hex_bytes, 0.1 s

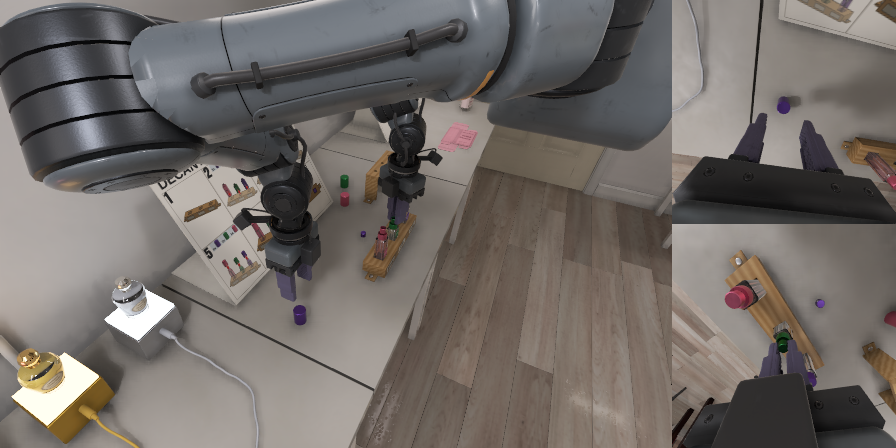R 146 549 692, 0 100 0, -64 0 77, 12. L -70 527 464, 0 100 0, 46 0 89, 46. Camera 1440, 0 64 77, 100 0 0

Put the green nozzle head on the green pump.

7FD7FF7EC800800800F9C80080180080080080083B
